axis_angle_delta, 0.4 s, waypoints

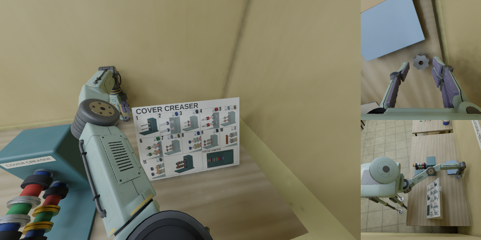R 892 206 58, 0 0 -100, 96 -28 0, 55. Base. Head -12 40. Camera 239 -17 508, 75 -15 -64, -20 -98 0

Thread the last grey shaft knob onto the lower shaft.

position: 0.0 0.0 -3.5
base: 0.0 0.0 0.0
